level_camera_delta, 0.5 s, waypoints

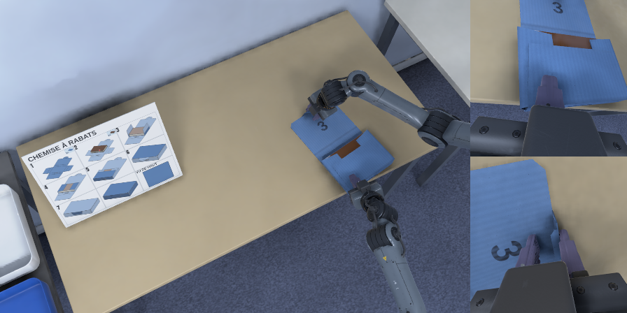R 284 1501 883, -17 96 23, -56 -28 78, 31. L 392 1465 605, -19 59 78, 92 -17 36, 0. Base. Camera 1520, 0 90 43, 100 0 0

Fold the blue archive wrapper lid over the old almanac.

R504507497500500499497 L502507497499500500500 B500500500
